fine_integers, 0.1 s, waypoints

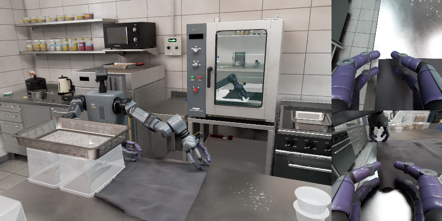R 549 590 33, 5 96 -26, 100 -5 0, 28, tips 22 -21 176, 22 26 175, -22 29 176, -22 -27 176. L 517 988 31, -3 58 -82, 100 7 1, 24, tips 22 18 176, 22 -25 176, -22 -27 176, -22 27 176. Camera 1787 1348 705, -88 -40 -27, -41 91 -3
54900,58998,3255,-14441,-13757,-11076,2807,2211,-2134,17582,2211,2593,17549,-2211,2913,17613,-2211,-2670,17562,51719,98800,3065,-17946,-19316,-5803,2352,2211,1794,17616,2211,-2478,17563,-2211,-2730,17568,-2211,2746,17630

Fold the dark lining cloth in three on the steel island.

54927,59078,3090,-14480,-13737,-11007,2011,2211,-1635,17582,2211,2193,17549,-2211,2364,17613,-2211,-2270,17562,51769,98885,2622,-17984,-19301,-5658,1467,2211,1195,17516,2211,-2077,17563,-2211,-2335,17568,-2211,2149,17530
